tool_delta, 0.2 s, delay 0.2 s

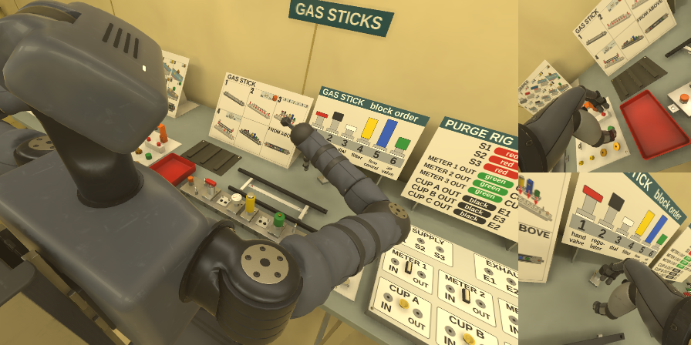R 238 559 692, 3 99 14, 83 -10 55, 43, tips 15 18 125, 24 76 126, 6 76 126, -10 40 66, -21 40 59. L -349 486 739, 0 100 0, -49 0 -87, 43, tips 15 -18 125, 23 -76 126, 6 -75 125, -10 -40 66, -21 -39 59. Base. Camera 1520, 5 66 75, 100 -8 0

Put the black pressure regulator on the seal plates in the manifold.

R491584519502513541499t500500500i500499500m500500500r500500500l500500500 L500500500t499499500i500500500l500500500 B500500500
